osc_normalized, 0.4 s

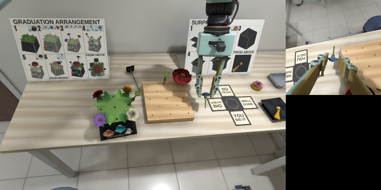R 875 -230 136, -30 -34 -89, -47 87 -17, 38. Base. Camera 340 -270 671, 50 35 -80, 63 -77 6

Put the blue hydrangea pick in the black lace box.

[-0.150, 0.058, 0.179, -0.045, -0.116, -0.446, 0.73, 0.000, 0.000, 0.000]
